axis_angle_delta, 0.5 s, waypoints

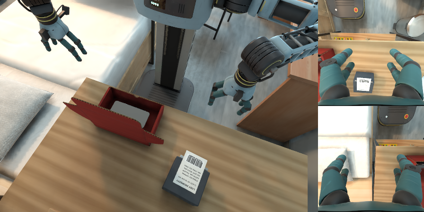R 381 -310 165, 0 -1 -100, 0 100 -1, 112, tips 19 -63 132, 19 65 131, -19 65 131, -19 -65 131. L 385 306 167, 0 0 -100, 0 100 0, 82, tips 19 49 131, 19 -49 131, -19 -49 131, -19 49 131. Base. Camera 742 174 699, -44 -12 -89, -34 94 4

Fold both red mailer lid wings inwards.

right position: 0.0 0.0 2.1; thumb: 0.0 -0.3 -0.1; index: 0.0 0.2 0.0; middle: 0.0 0.2 0.0; ring: 0.0 -0.1 0.0
left position: 0.0 0.0 2.1; gripper: 8.2; thumb: 0.0 0.1 0.0; index: 0.0 0.0 0.0; middle: 0.0 0.0 0.0; ring: 0.0 0.1 0.0
base: 0.0 0.0 0.0
